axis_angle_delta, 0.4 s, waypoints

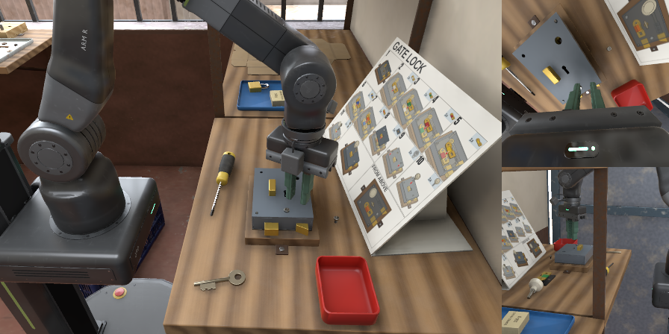R 495 -49 95, 0 0 -100, 88 -48 0, 18. Camera 436 -558 537, -4 80 -60, 100 4 -1

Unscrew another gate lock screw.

position: -1.9 -0.5 -2.3; rotation: 0.00 0.00 -1.00 20.3
